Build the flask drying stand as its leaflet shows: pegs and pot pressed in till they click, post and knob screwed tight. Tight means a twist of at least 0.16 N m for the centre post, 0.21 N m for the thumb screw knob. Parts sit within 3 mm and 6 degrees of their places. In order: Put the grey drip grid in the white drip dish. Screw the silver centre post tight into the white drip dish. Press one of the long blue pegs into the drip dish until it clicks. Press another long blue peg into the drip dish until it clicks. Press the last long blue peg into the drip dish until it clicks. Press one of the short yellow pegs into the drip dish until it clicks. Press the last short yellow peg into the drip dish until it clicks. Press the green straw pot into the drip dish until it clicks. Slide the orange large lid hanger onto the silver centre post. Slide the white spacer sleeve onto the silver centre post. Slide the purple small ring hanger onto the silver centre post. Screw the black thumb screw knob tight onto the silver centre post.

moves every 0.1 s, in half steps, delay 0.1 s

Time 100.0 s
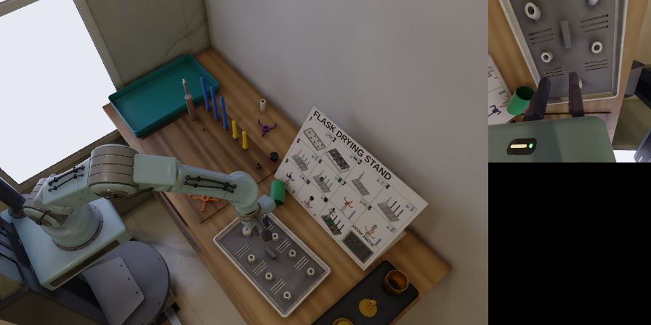C558 R496763357521595478428500431030e423665353

R455464592506496505500
R454468590506496505500
R454470590506498505500
R454470593505498507500
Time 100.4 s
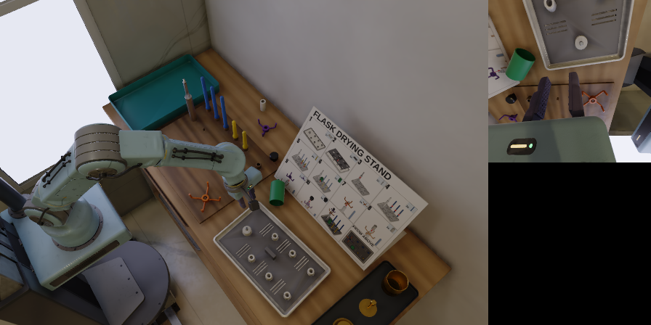C558 R485755379517597483430500429030e415657363

R455470592505496507500
R454470593506496505500
R452470592506496505500
R454470590506498505500
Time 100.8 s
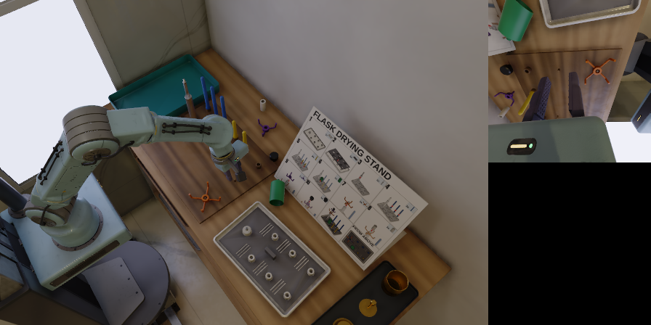C558 R476749397514598486431500427030e411653369

R455470592506498505500
R454470593505496507500
R455470592505496507500
R454470593505496507500e493498529
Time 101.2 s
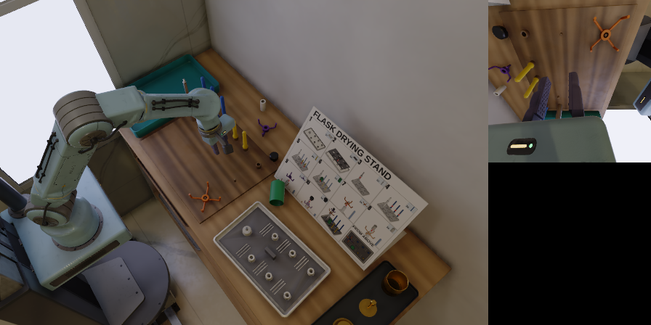C558 R466742417510599490433500426030e407651376

R452470592504496504500e494500530
R455472589504498504500
R455470592505498507500
R454470593505496507500
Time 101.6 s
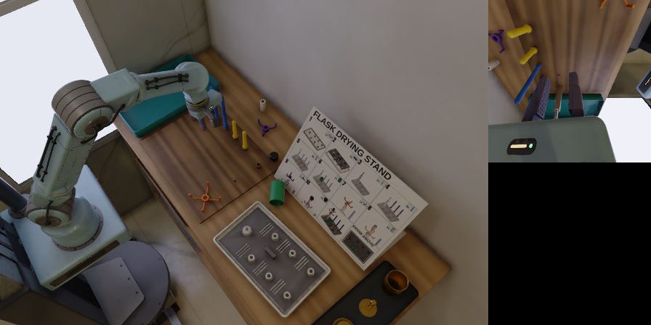C558 R456736437507600494435500424030e406650383

R452472592506496505500
R452474592506496505500
R454478593505496507500
R455484592
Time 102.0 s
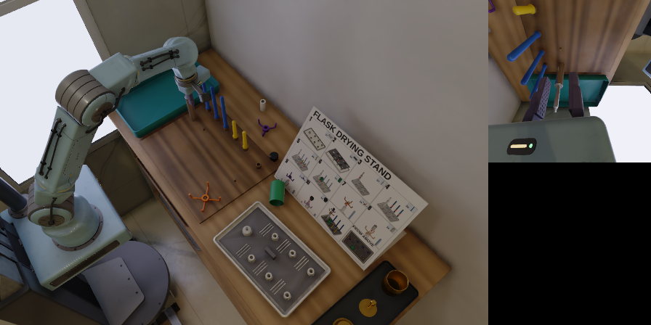C558 R446729457503600498437500422030e405652392

R459490581501500501500
R464494570501500501500
R476498548
R486500530
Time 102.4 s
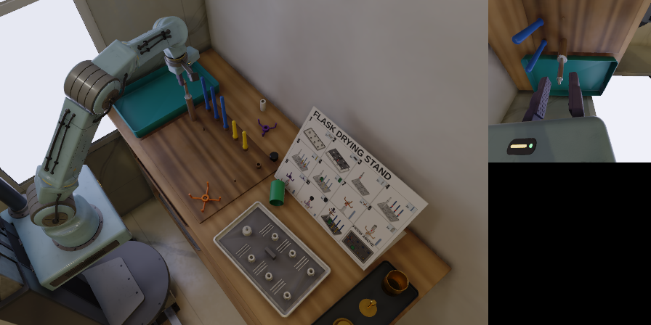C558 R436727476500600499438500422030e405656405

R494500513
hold
hold
hold
hold
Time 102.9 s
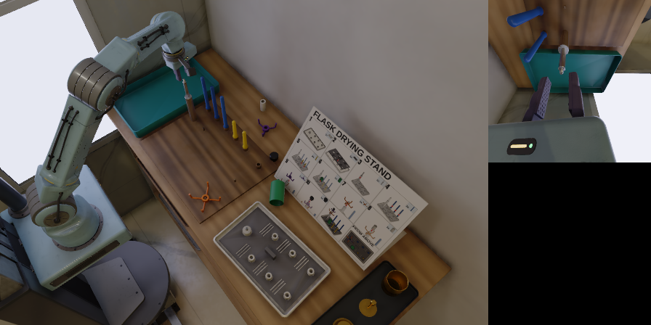C558 R435727479500600499438500422030e405657406

R500508500
R501520501
R502532504
R502542504
R503546503
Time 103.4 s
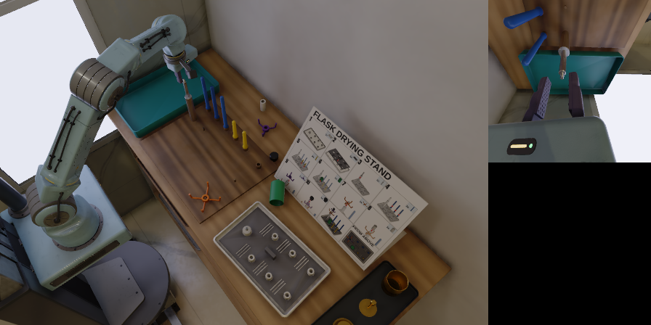C558 R435731479500600499438500422030e406658407

R503546503
R502538504
R502528504e517514502
R503518503e514510499
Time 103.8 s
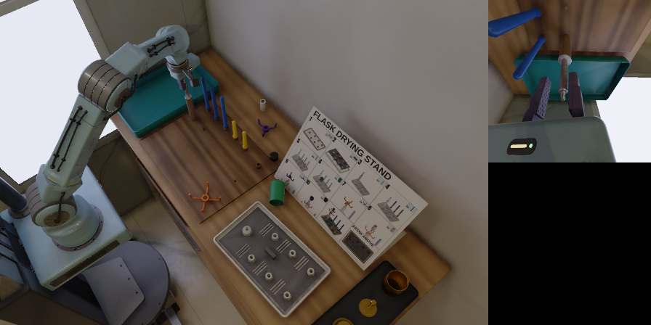C558 R436741480500600499438500422030e410662409

R504512501e507506501
Re501504501
hold
R500500500501500501470
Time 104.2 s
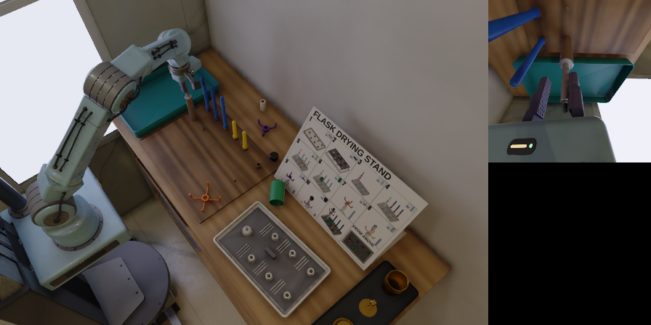C558 R436743481500600500438500422030e411663409

hold
hold
hold
hold
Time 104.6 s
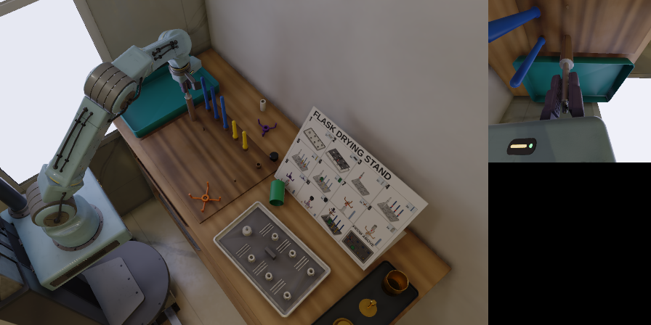C558 R437743481500600500438500422011e411663409

hold
hold
hold
R500490500
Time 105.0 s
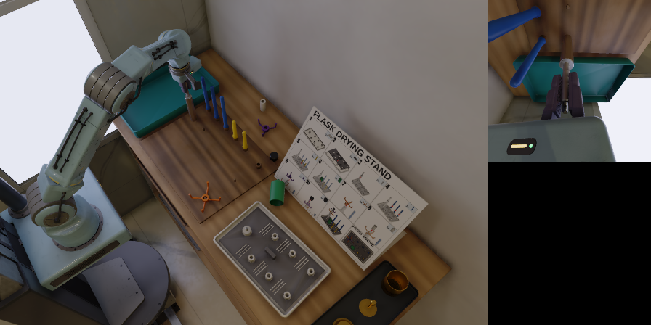C558 R437743481500600500438500422011e411663409

R500480500
R499464499
R499454499
R500460500
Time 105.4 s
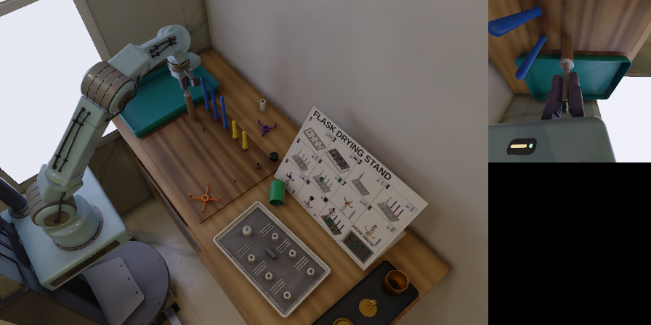C558 R436738480500600500438500422011e410662408

R500474503
R500488500
hold
hold
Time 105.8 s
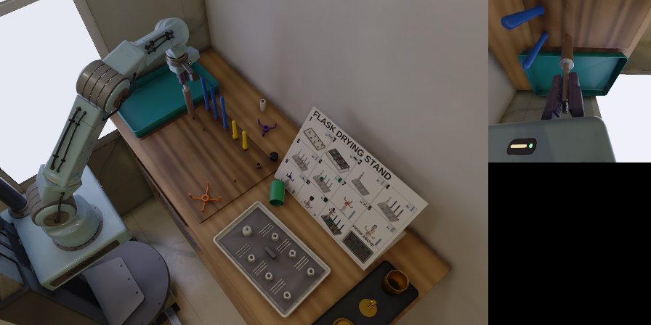C558 R436733480500600500438500422011e408660408

hold
R505498488500502500500
R513496474500506500500
R523494448500510500500
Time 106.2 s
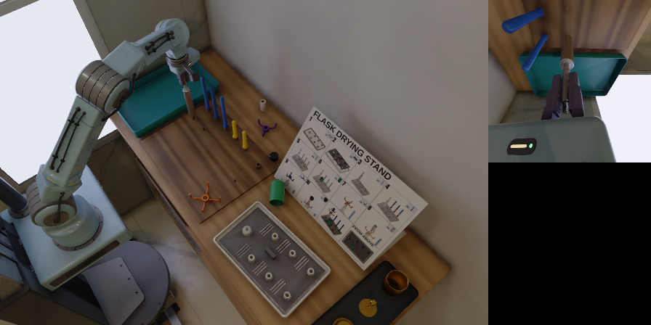C558 R437733479500600500437500422011e408660407

R532492426500516500500
R538492410500520500500
R542490403500522500500
R543490401500522500500
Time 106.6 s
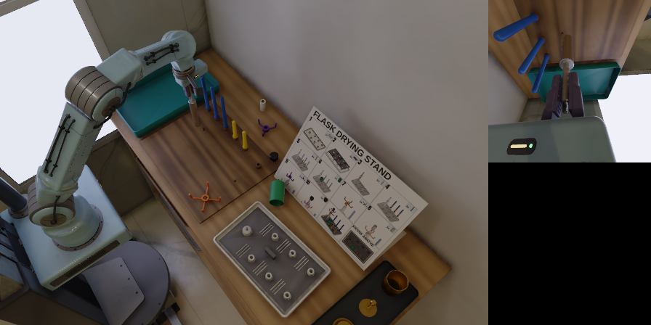C558 R444732462500600500428500431011e407655397

R542490403500522500500
R543492401499522499500
R543492401499520499500
R542492403500522500500
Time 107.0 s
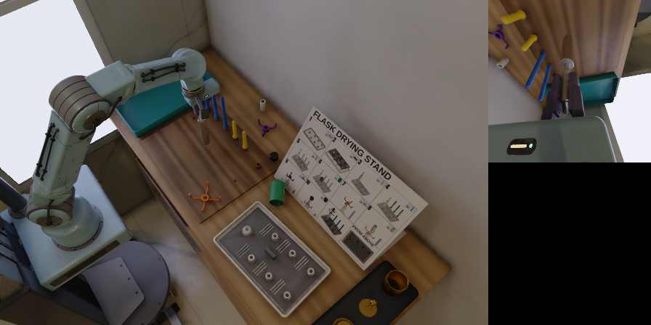C558 R453730441500600500417500444011e404650385

R542494403500526500500
R543494401500528500500
R543494404500528500500
R543496404500530500500
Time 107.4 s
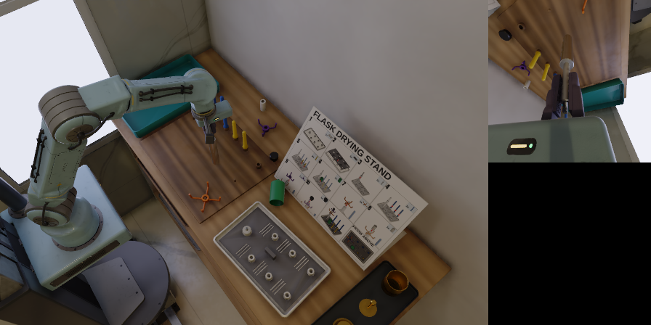C558 R463729419500600500408500461011e402647376

R543498401500532500500e506502460
R543498401500534500500
R544500400500536500500
R542500403500536500500
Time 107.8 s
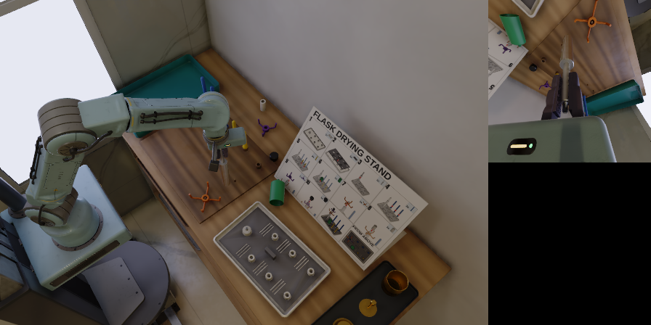C558 R473728395500600501401500488011e403648366

R542500403499536501500
R543498401500536500500
R543500404500536500500
R537500415500532500500
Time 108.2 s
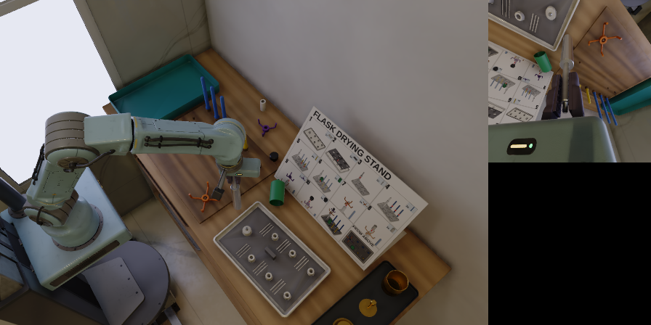C558 R481728376500600501401500512011e406650361

R529502432500526500500
R518508459500516500500
R508514483500508500500
R503512494
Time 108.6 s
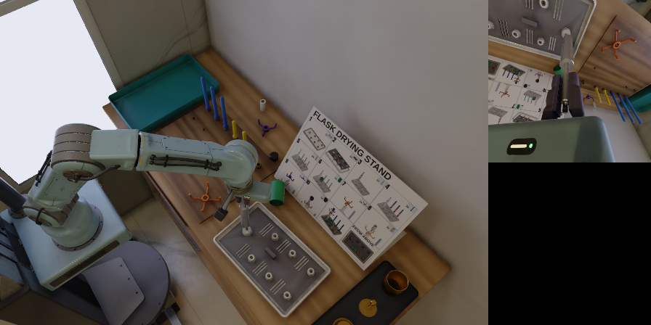C558 R486730364500600501404499529011e409653356

hold
hold
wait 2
R501504499
R504510498
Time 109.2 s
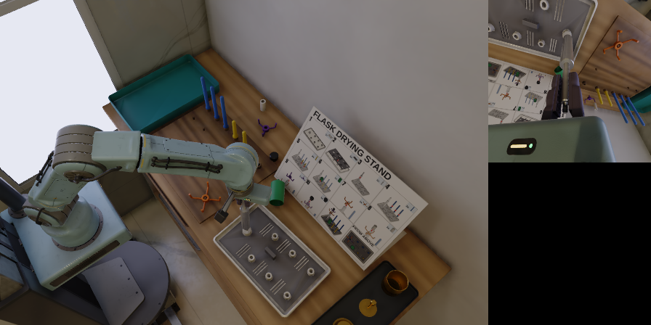C558 R487731363500600501404499529011e410654356

R503512497
R500510500
R500512500
R500514500
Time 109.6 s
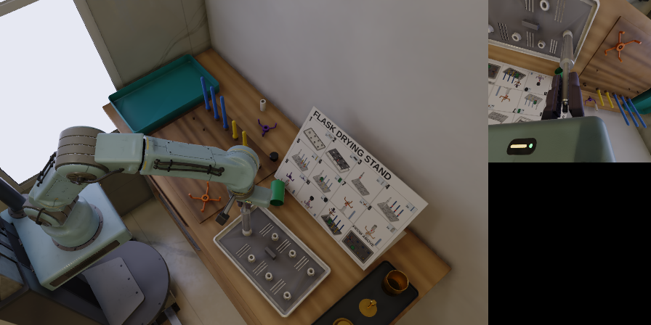C558 R487734363500600501404499529011e411654355

R500512500
R500508500
R500504500
hold
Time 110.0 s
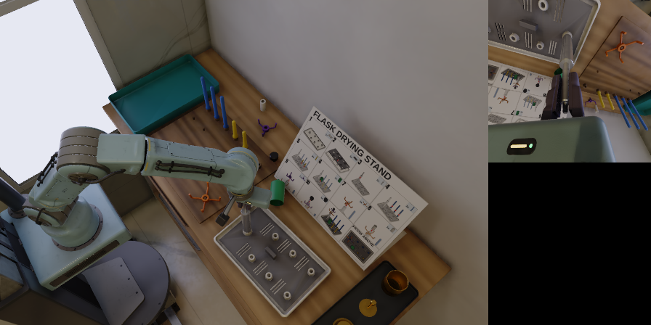C558 R487736364501600501404500529011e412655355

hold
R503500497500522503500
R501500499500548503500
R504500498500576503500
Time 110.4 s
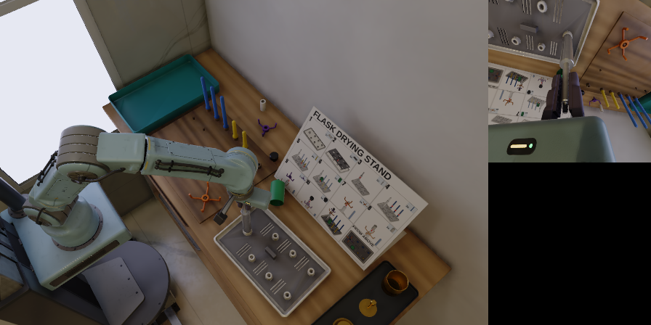C558 R487736364501600501408500540011e412655356

R506500500500596503500
R507500498500606503500e505502521
R508500497500608503500
R508500497502606504500
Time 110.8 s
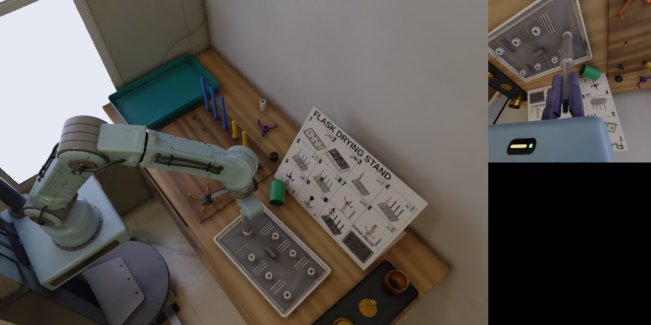C558 R487736365502600500456500590011e411654361

R508502494502608504500
R510502492502608504500
R509502490502608504500
R508502488503610503500
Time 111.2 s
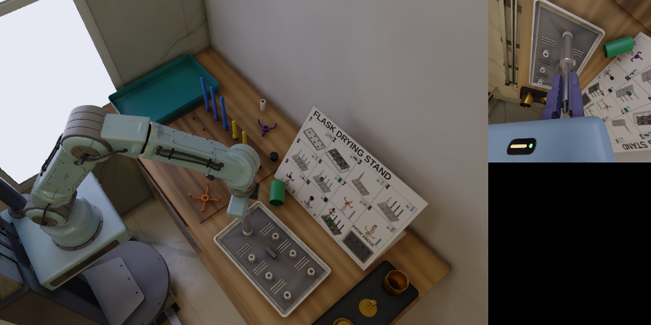C558 R488736365502600499534500594011e412654367

R508502488503608503500
R506502487503606503500
R505502486503608503500
R503502484504608501500e508508515
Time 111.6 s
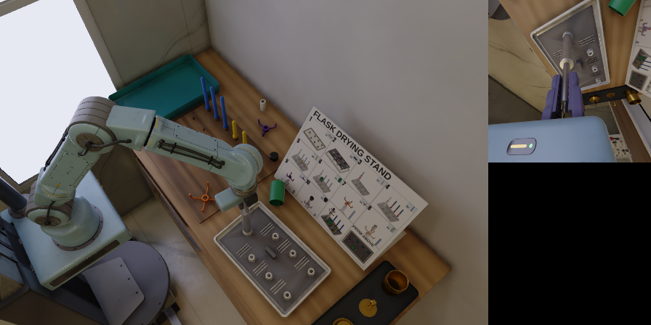C558 R489736364501600498595499532011e414656376

R503502484503608500500e508508515
R501502484501608501500e507508519
R501502484501608501500
R498502485501610501500
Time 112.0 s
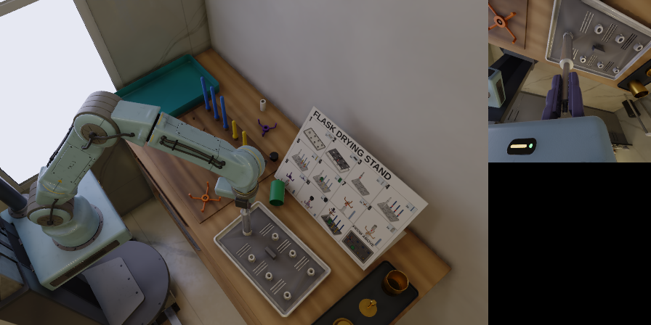C558 R490736363500600498593499463011e415657379

R496502486500606500500
R495502488500606500500
R497502489500602500500
R495502490500580500500
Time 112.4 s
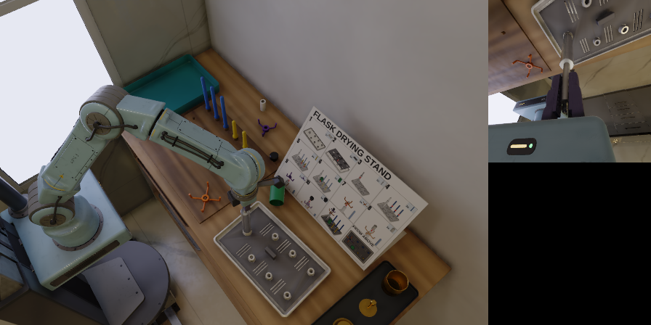C558 R489736362499600499539499408011e416659386

R497502492500554500500
R498502493500528500500
hold
hold
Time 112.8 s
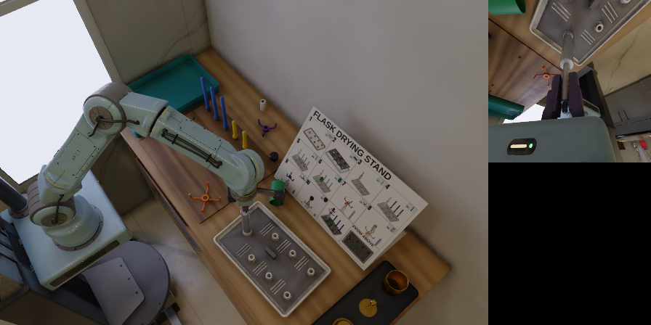C558 R489736362499600499506500400011e417660390

R500502494500500500514
R500502494500500500509
hold
hold
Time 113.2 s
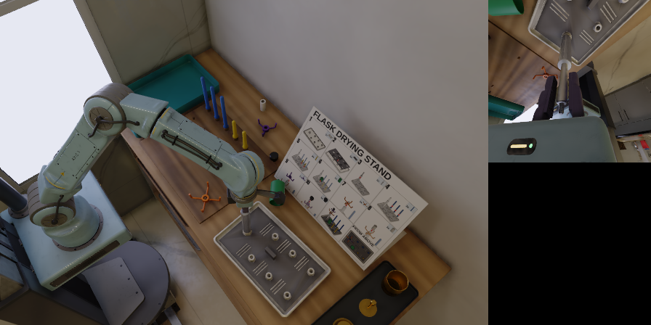C558 R489736361499600499506499400020e417660390

R500500500500496500500
R501500499500478500500
R504498498500452500500
R506498500500422500500
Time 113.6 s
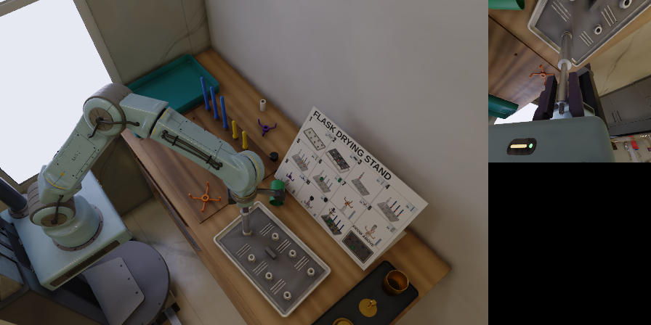C558 R489736361499600499524499403020e417660388

R507498501501402499500
R507500504501394499500
R506500505500390500500
R503500508500390500500
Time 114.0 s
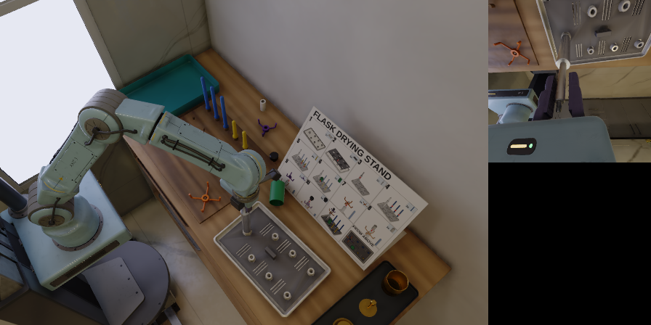C558 R490736362500600499585499448020e416658381

R502500507500390500500
R499500507500390500500
R500500508501390499500e494492465
R498500509501392499500
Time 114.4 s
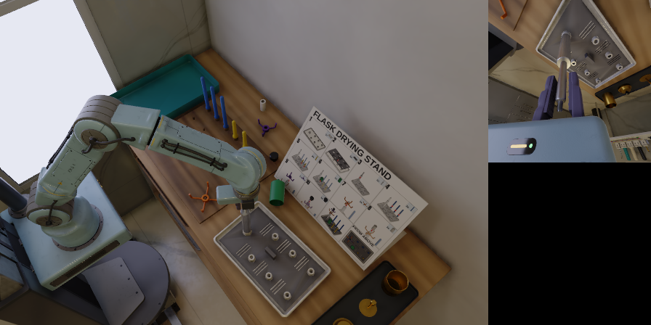C558 R491736363501600499598499518020e415657377

R495500506500390500500
R493500507500388500500
R493500505500390500500
R493500502501390499500
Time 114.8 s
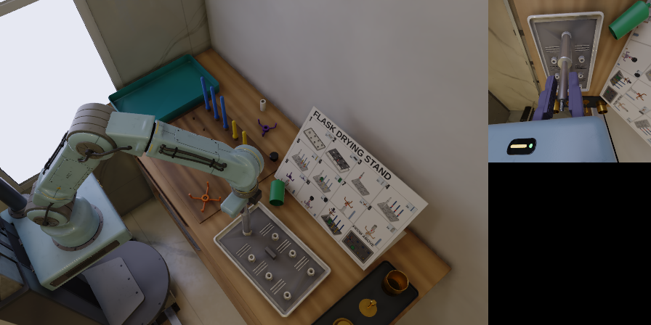C558 R489736365501600500553499585020e414655370

R493500502501390499500
R492498500500390500500
R490500499500390500500
R491500495501388499500
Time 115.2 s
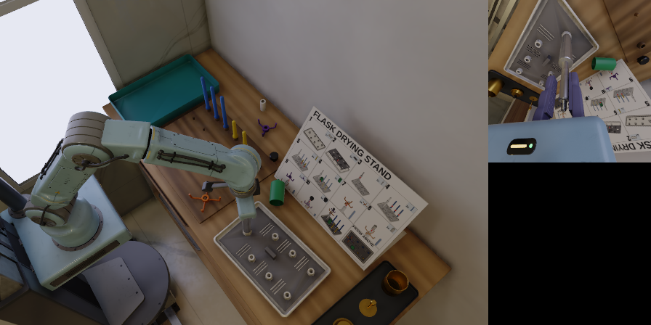C558 R488736365500600500473500596020e413655364

R493500493501390499500
R495498493501392499500e497502465
R495500493501394499500e498504463
R497500492501394499500
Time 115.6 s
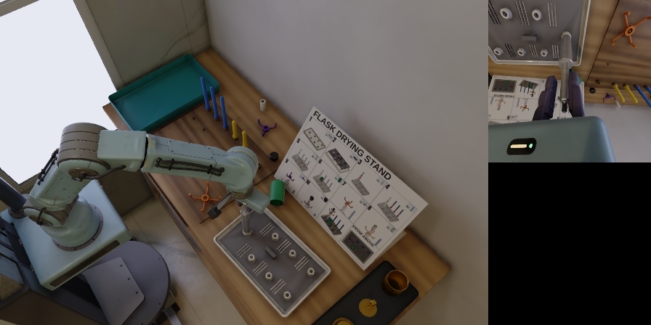C558 R487736364500600501411499546020e412655357

R498500493501396499500
R502500491501396499500
R502500491500396500500
R504500493500394500500
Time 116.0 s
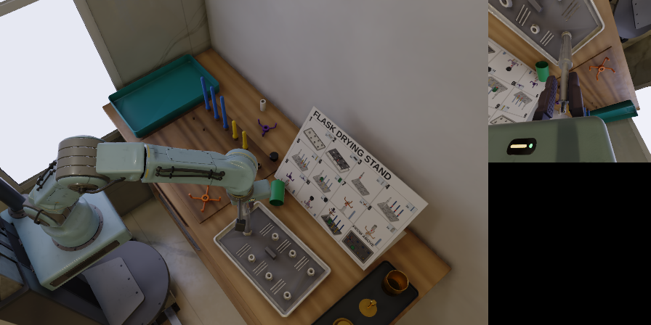C558 R486736362499600501405500468020e412656351

R505500494501396499500
R506502497501412499500
R504500501501438499480
R504500504500466500500
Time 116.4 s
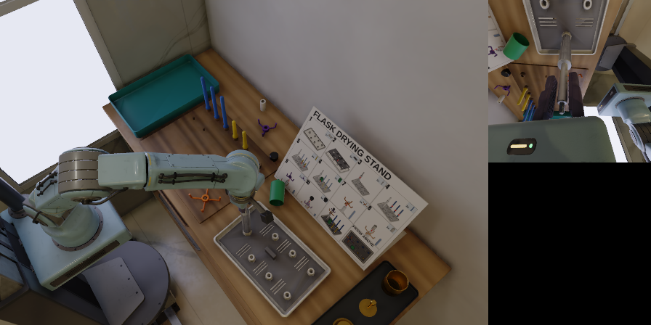C558 R487736362499600500452500412018e413658345

R501500501500488500500
hold
hold
hold
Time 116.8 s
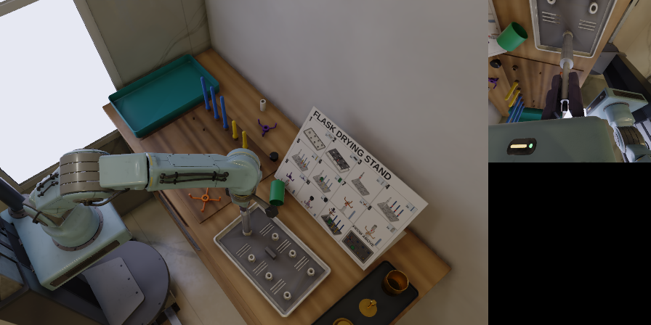C558 R488736362499600500457500410011e413659345

hold
R497502497500518500500
R497502497500540500500
R497502500499568501500
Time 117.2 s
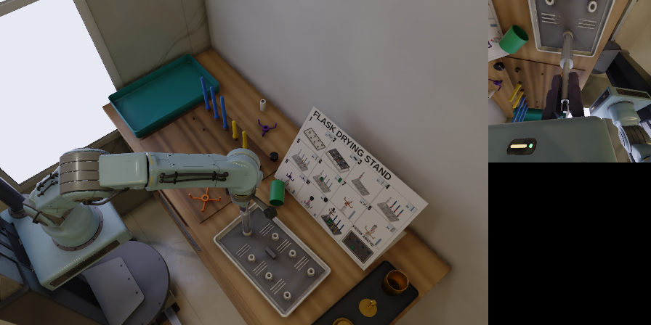C558 R488736362500600500445500416011e413658346

R497502500499592501500e497494516
R496502502499602501500
R497502503499606501500
R500502503500608503500
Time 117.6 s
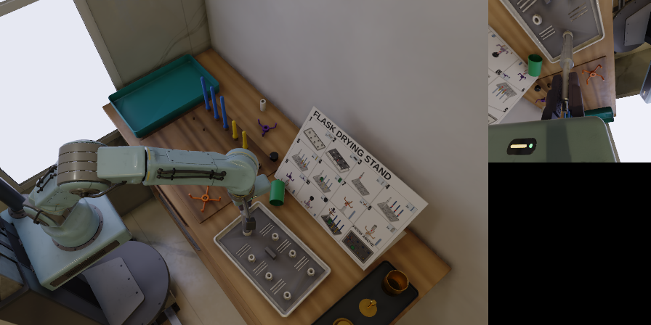C558 R487736363500600501407500464011e412657349

R502502504500606503500
R503502503500606503500
R504502504500610503500
R506502503500610503500
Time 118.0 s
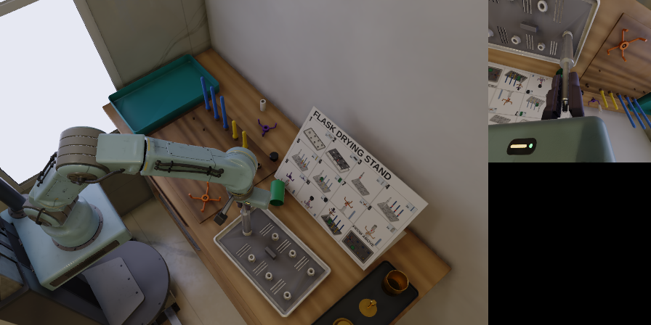C558 R487736364501600501410501543011e411655355

R507502501500610503500
R508502500500608503500
R508502500502612504500
R510502498502612504500e511504521
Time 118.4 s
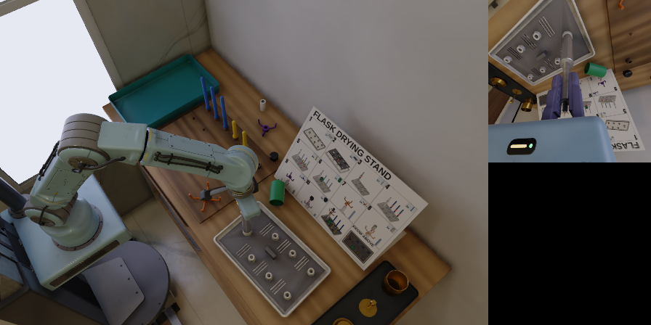C558 R487736365502600500470501596011e412654362

R510504495502610504500e511506521
R511504494503610503500e511508523
R510504492503610503500e511508523
R508504491503612503500e511508523
